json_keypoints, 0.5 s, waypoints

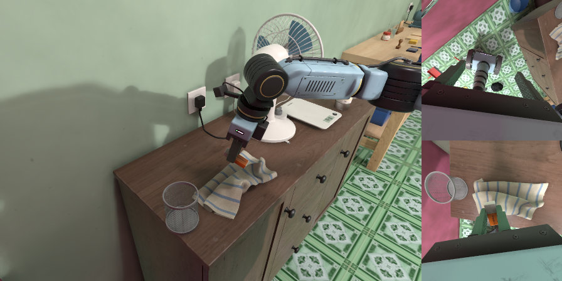R 563 -467 949, 21 -9 -97, -40 -92 0, 21. L 421 -31 1201, 0 0 -100, 0 -100 0, 110. Camera 626 23 1337, -1 -81 -58, -100 0 2
{"right": {"points": [537.1, -456.1, 1066.2, 571.1, -448.0, 949.6, 554.7, -485.5, 949.4]}, "left": {"points": [420.7, -31.4, 1321.1, 420.9, -96.4, 1201.1, 420.7, 33.6, 1201.1]}}

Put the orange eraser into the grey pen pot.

{"right": {"points": [601.9, -360.6, 1067.8, 663.7, -356.2, 963.8, 657.6, -387.4, 963.7]}, "left": {"points": [420.8, -31.3, 1321.0, 421.0, -96.3, 1201.1, 420.8, 33.7, 1201.0]}}
